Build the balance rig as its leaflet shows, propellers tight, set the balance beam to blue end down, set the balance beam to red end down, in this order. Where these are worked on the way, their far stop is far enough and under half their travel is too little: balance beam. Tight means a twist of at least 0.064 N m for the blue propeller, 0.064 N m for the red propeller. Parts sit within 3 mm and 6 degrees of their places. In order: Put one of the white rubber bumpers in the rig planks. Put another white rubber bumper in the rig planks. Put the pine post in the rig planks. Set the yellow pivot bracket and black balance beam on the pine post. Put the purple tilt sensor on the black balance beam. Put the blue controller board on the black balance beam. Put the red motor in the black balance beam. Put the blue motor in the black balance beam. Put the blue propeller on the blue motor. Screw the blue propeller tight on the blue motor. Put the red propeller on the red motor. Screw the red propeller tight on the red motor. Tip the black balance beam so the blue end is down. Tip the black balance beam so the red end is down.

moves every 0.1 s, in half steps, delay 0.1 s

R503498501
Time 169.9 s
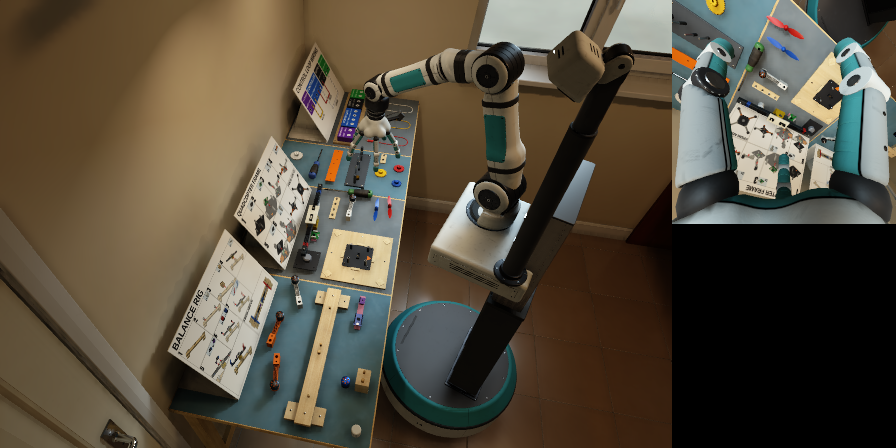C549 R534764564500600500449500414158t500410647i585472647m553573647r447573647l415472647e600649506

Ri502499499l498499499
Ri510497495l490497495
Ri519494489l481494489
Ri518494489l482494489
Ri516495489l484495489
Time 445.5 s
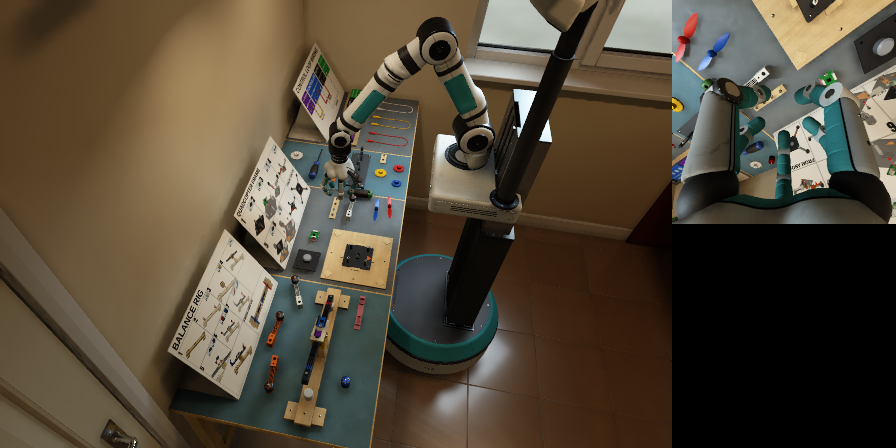C549 R505798552500600500402500520053t500463647i532490647m519527647r480527647l468490647e571656553

R495502597t500502500i501500500m500501500r500499500l500500501
R495500597t500503500i498501500m499498500r501498500l502500500
R496502594t500499502i509497503m506507503r494508503l492497503
R494504590502500499500t500500501i505498502
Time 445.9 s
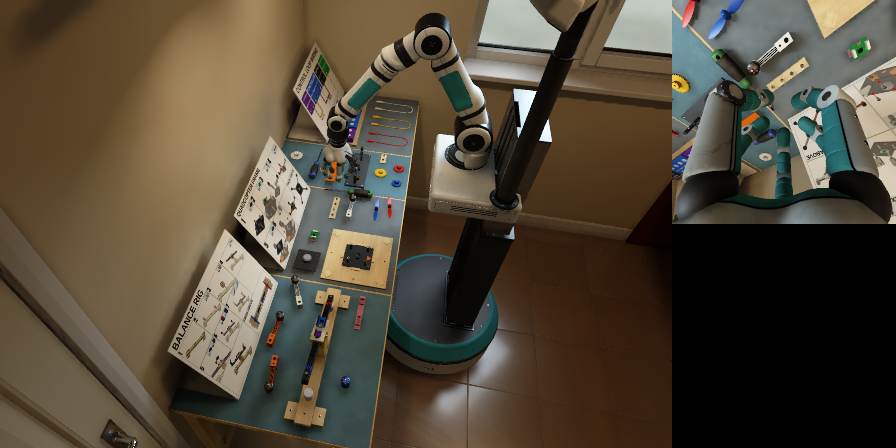C549 R504798574500600500402500520042t500467646i526492645m516522645r484522645l474491645e569658561

R491502592
R488502596r499502501
R479504596
R469508594m500501501
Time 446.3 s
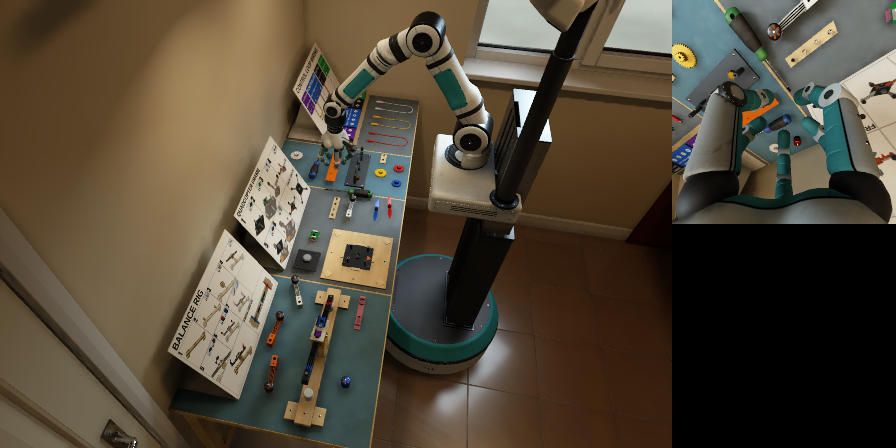C549 R501799594500600500402500520049t500467647i531490647m519526646r481527646l470490646e566661570

R464512588
R458514580
R447512572
R436512564
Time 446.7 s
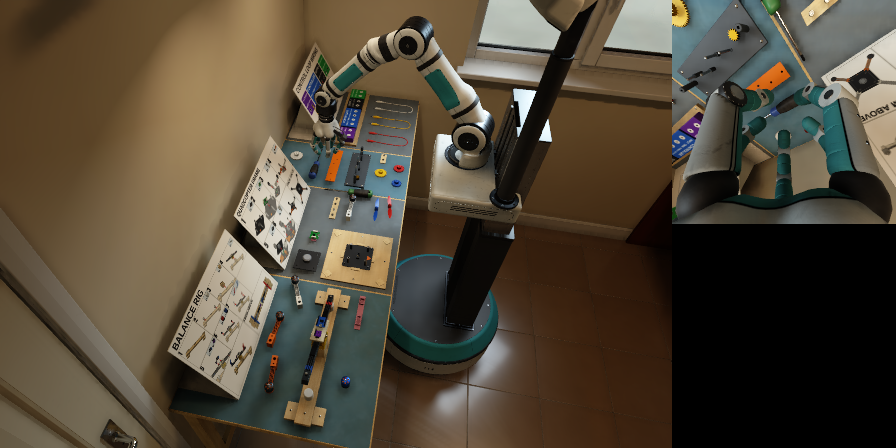C549 R492802613501600500402501520050t500467647i531490647m519527647r481527647l470490646e560669580

R423512548
R416514534
R417522522
R422532515
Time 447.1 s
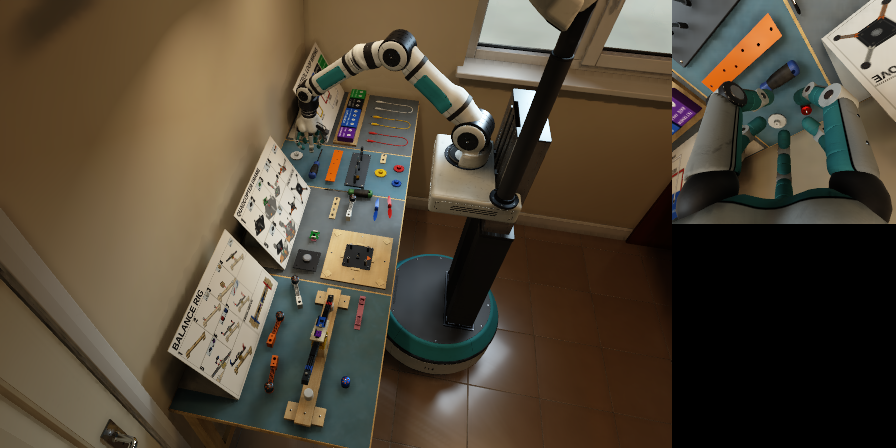C549 R474806623501600500402501520050t500467647i531490647m519527647r481527647l470490646e550682586

R424544514
R427554515
R441556512
R461552507
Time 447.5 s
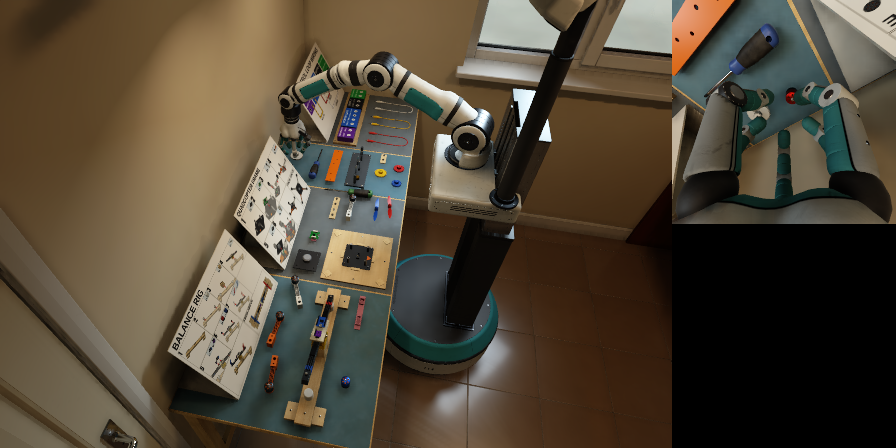C549 R457817626501600500402501520050t500467647i531490647m519527647r481527647l470490646e539701589

R478540505
R490530503
R496514502
R500504500
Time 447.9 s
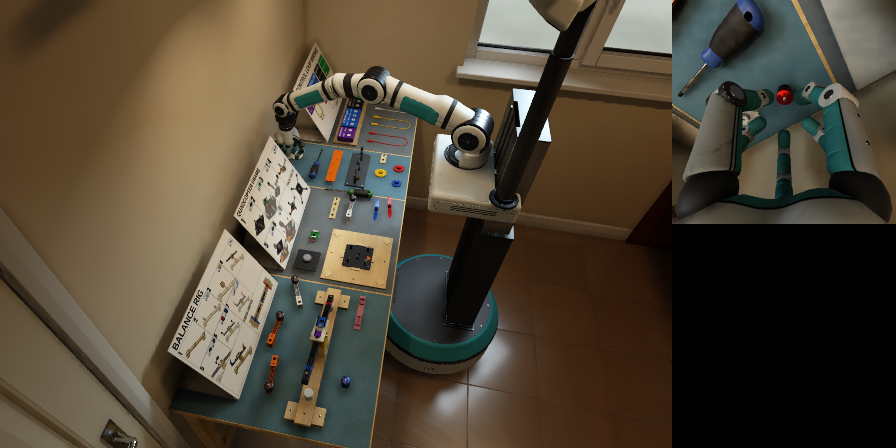C549 R453825627501600500402501520050t500467647i531490647m519527647r481527647l470490646e535715590

hold
hold
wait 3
R504496498
hold
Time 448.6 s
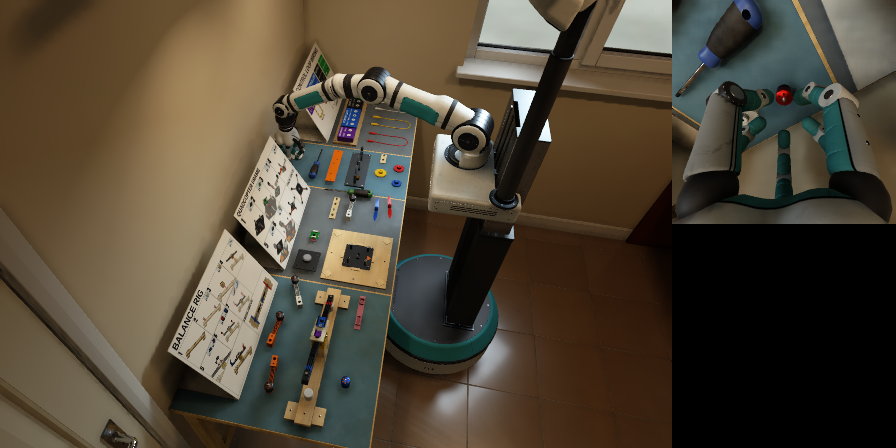C549 R452825627500600501402500520050t500467647i531490647m519527647r481527647l470490646e535715590

hold
hold
R501504502t500503500i497501500m498497500r502497500l502501501
R501510502t500503499i495502498m497496498r503496498l503501499
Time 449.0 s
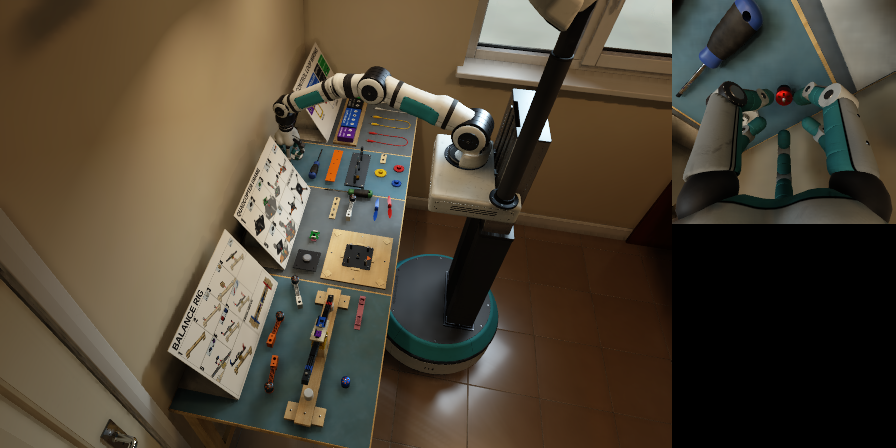C549 R453825627500600501402500520050t500467647i531490647m519527647r481527647l470490646e535715590

R503516501t500509497i487504495m492488495r508489495l512504496
R503522501t500501500i499500500m500499500r501499500l501501500
R502526499t500504499i496501499m497496499r503496499l505502499
R502524499t500497502i505498503m503505503r497504503l496499503
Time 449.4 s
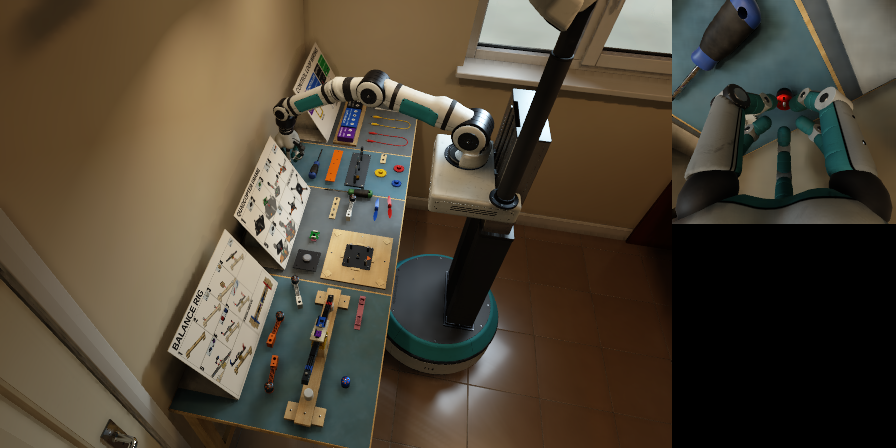C549 R453830628501600500402500520035t500473645i524492645m515520645r485520645l476492645e535718590

R504524500t500498501l497499501
R505526502
R503522501
R499520498i501500500r499501500
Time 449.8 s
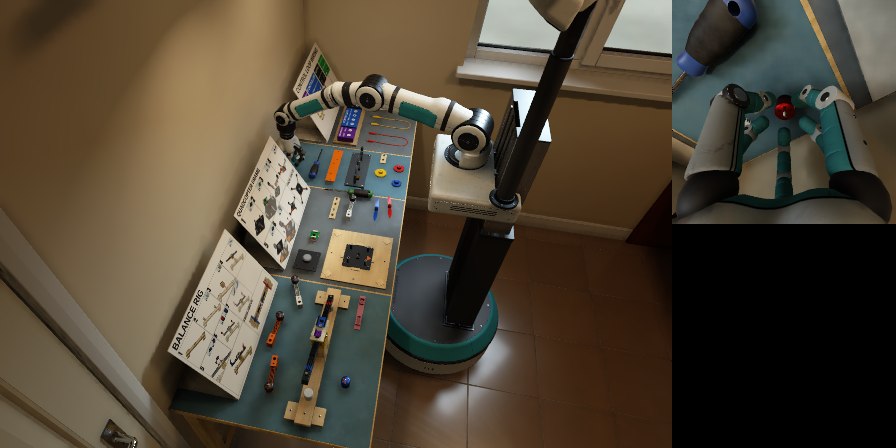C549 R453836628500600501402500520042t500471646i527491647m517524647r483523647l473491646e534723591

R499514498
R502510499
R503504501
hold
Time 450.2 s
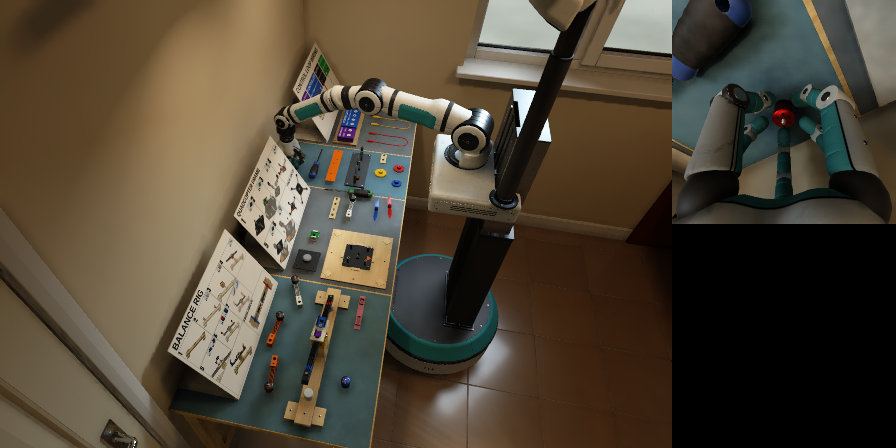C549 R452839627500600501402500520043t500471647i528491647m517524647r483524647l472491646e534726591

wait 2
Rt500503500i497501500m498496500r502497500l503501500
Rt500505500i495502500m497495500r503496500l504501500
Rt500505500r503496500
Rt500505500i495502500m496495499r503495500l504501500
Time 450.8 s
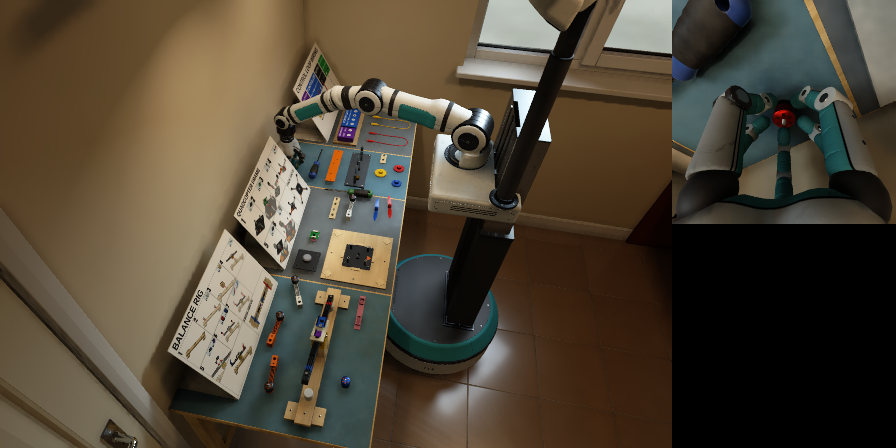C549 R452839628500600501402500520036t500474647i525492647m515521647r485521647l475492646e534727591

Rt500505500i495502500m496495499r503495500l504501500
Rt500505500i495502500m497495500r503495500l504501500
Rt500505500i495502500m497496500r504495500l504501500
Rt500500499i499500500m501500500r504495500l504501501
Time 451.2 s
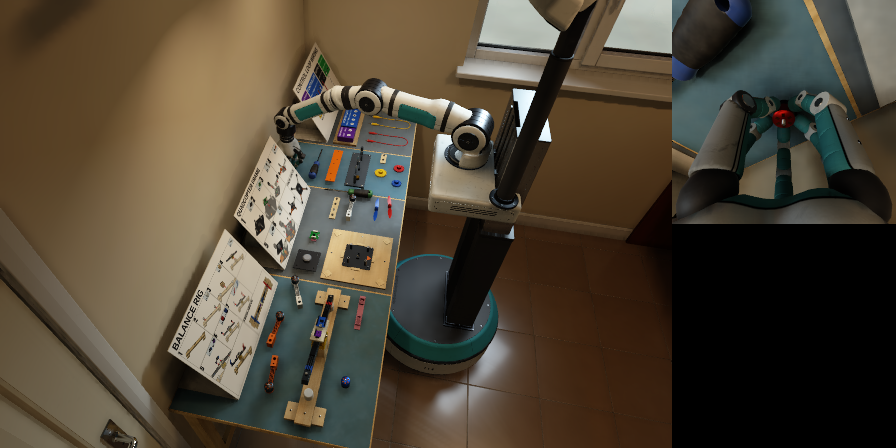C549 R452839628500600501402500520025t500479647i520494647m512517647r488516647l479493646e534727591

Rt500499499i499500499m501500499r501499499l504502500
Rt500507497i491503496m495492496r506493495l506502497
Rt500519491i475508485m485480486r514481485l520507487
Rt500524488i469510479m481474480r518475480l527509481
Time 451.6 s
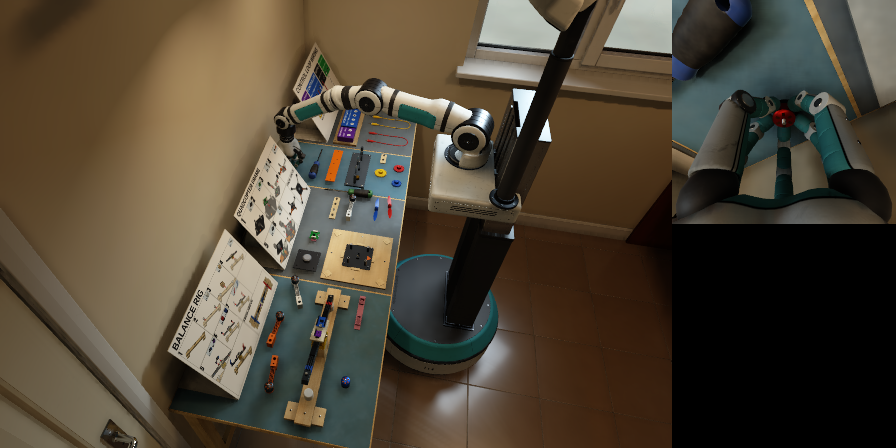C549 R452839628500600501402500520023t500480647i520494647m512516647r489515647l481494647e534727591

Rt500522487i470510479r518475479
R503494501t500522487i470510479m482474479r519474479l527508481
R503490501t500522486i469510478m482473478r519474478l528508480
R504482498t500523486i469510477m481473477r520473477l528508479
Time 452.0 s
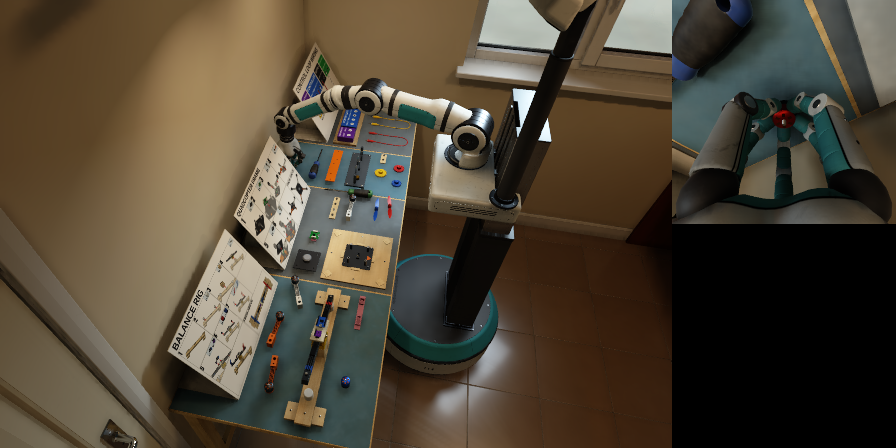C549 R452839628500600501402500520021t500481647i518494647m510515646r489514647l482494646e534726591

R505478497t500524485i468511476l529509478
R512464496m481472476r520473476
R520446494t500524484i467511475m480471475r521472475l530509478
R532434493t500525484i466511474r521472474l530509477
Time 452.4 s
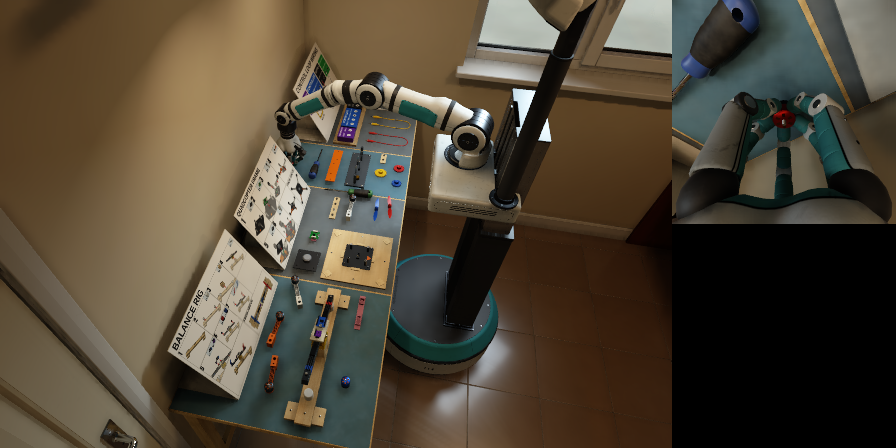C549 R454833627500600501402500520021t500481646i518494647m510515646r489514647l483494646e534720591

R549432491i466512473m480470473r521471473l531509476
R562436489t500527482i464512471m479468471r523470471l533510474
R571444484t500528481i462513469m478467469r524468469l534510472
R576456482
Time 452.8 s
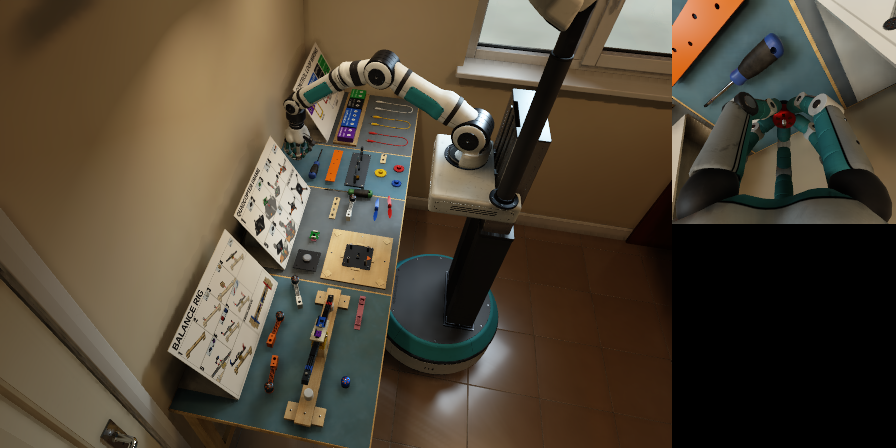C549 R465819625500600501402500520021t500482646i518494647m510515646r489514646l483495646e540700589

R581466479
R581472474
R578472472
R572472465
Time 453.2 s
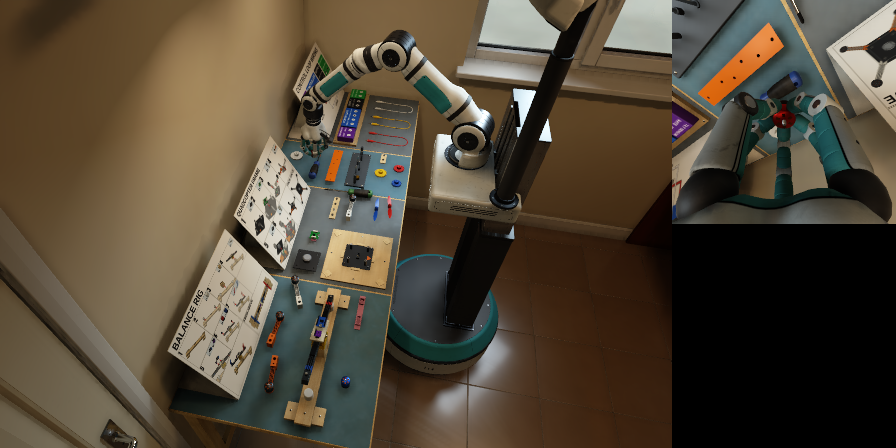C549 R482812619500600501402500520021t500482646i518494647m510515646r489514646l483494645e549682586

R569474460
R563480448
R555484432
R545486421497500499500
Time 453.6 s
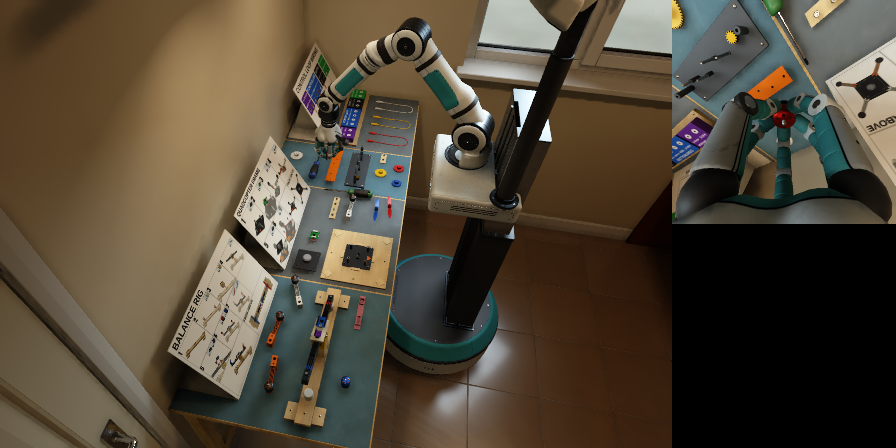C549 R497807609500600501402500520021t500482646i518494647m510515646r489514646l483494645e559670581

R537486418491500500500
R530488417487500502500
R526492419487500502500
R524494418487500502500
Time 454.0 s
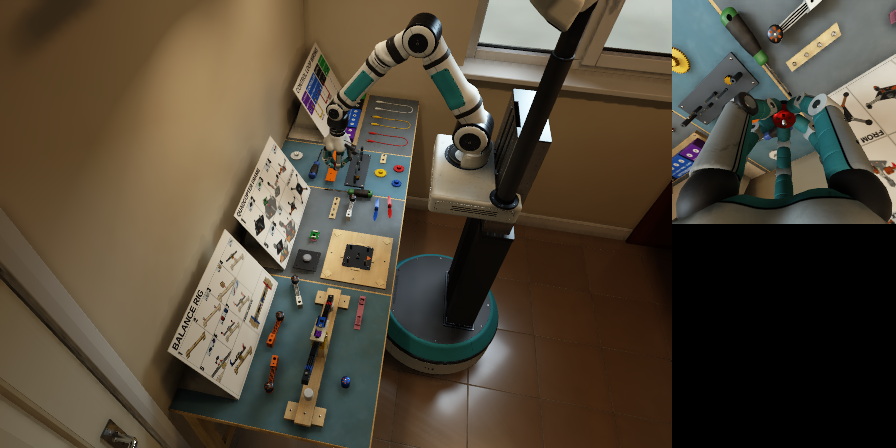C549 R504805590499600495402500520021t500482646i518494647m510515646r489514646l483494645e564663573

R516496418487500502500
R511496416487500502500
R506496411487500502500
R502494411487500502500
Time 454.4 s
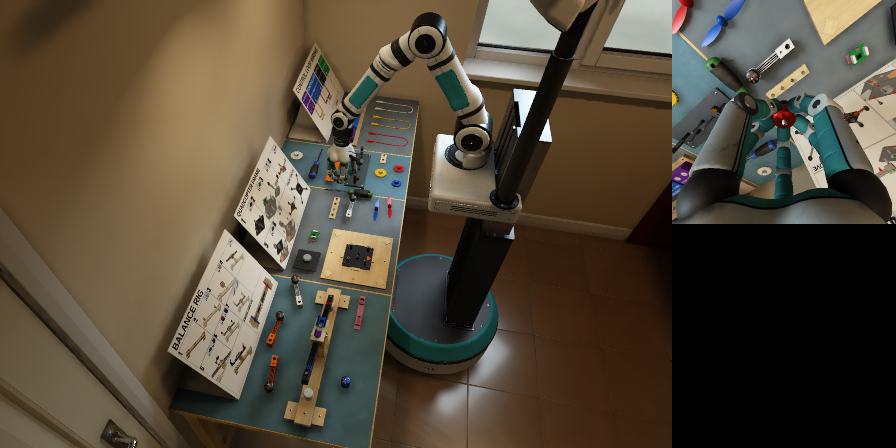C549 R507804571497599487402500520021t500482646i518494647m510515646r489514646l483494645e567660567

R503496413487500502500i463514468m479467469r524469469
R505498412488500504500
R506498411488500504500
R504496411487500502500
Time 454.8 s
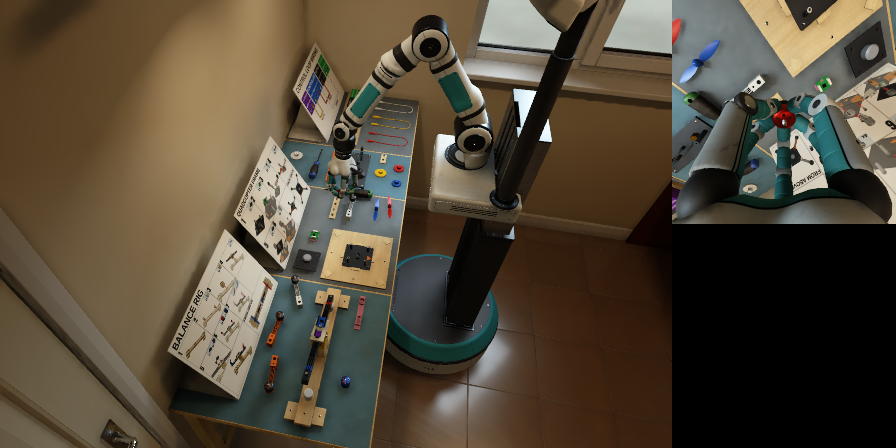C549 R508804551496598479402500520021t500482646i518494647m510515646r489514646l483494645e568658560

R502496411487500502500
R501496414487500502500
R502494416487500502500
R500494417488500504500
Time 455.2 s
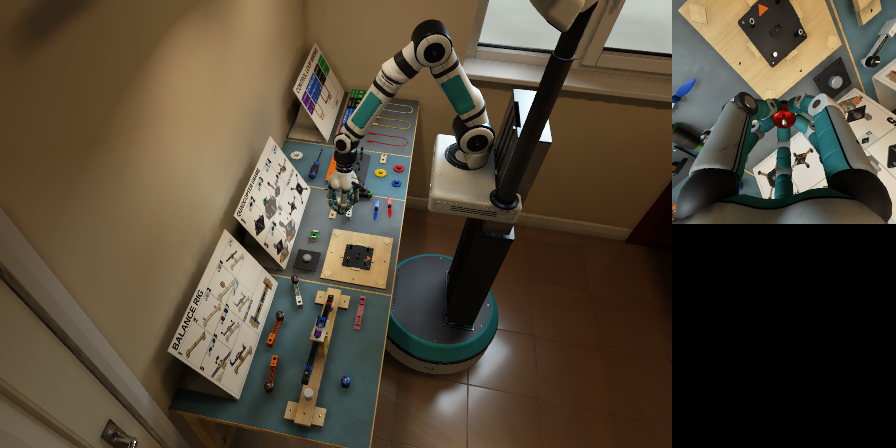C549 R508803531495596471402501520020t500482646i518494647m510515646r489514646l483494645e568658553

R499496415492498502500
R497498414
R492500414
R490502415
